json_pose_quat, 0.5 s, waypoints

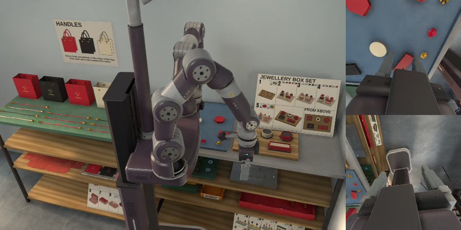R 329 -117 251, 0 0 -100, 0 -100 0, 94. L 96 411 85, 0 0 -100, -20 -98 0, 51. Base. Camera 245 -1033 1122, -15 81 -57, 99 15 -6
{"right": {"position": [0.329, -0.117, 0.251], "rotation": [0.001, 1.000, 0.000, -0.001], "gripper": 0.094}, "left": {"position": [0.096, 0.411, 0.085], "rotation": [0.002, 0.995, -0.101, 0.002], "gripper": 0.051}, "base": [0.000, 0.000, 0.000]}

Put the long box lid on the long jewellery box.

{"right": {"rotation": [0.000, 1.000, 0.000, 0.000]}, "left": {"position": [0.037, 0.414, 0.081], "rotation": [-0.001, 0.965, -0.262, 0.000]}}
